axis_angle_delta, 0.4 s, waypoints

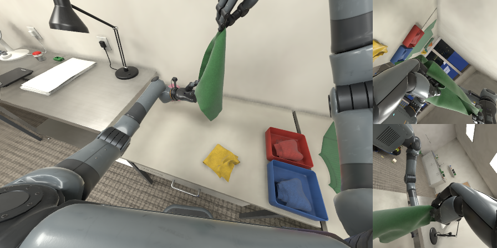R 573 -51 1312, 21 42 -88, -53 81 26, 0, tips 19 45 121, 24 55 124, 6 45 123, -14 43 56. L 590 -6 1105, -28 -45 85, 13 86 50, 0, tips 16 -37 125, 24 -52 125, 6 -50 125, -13 -40 61. Base. Head 6 52. Camera 125 8 1419, 61 6 -79, 10 -99 0

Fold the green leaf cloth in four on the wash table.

right position: 0.0 0.0 0.0; rotation: -0.22 -0.19 0.96 0.1; thumb: 0.3 2.8 -1.6; index: -0.1 -1.7 -0.7; middle: 0.0 -1.5 -1.0; ring: 0.0 0.0 0.0
left position: 0.0 0.0 0.0; rotation: -0.05 -0.83 0.55 0.1; thumb: 0.7 -4.3 -2.3; index: -0.2 2.3 -1.1; middle: 0.0 1.8 -1.1; ring: 0.0 -0.1 -0.3
base: 0.0 0.0 0.0
head: -0.1 0.0
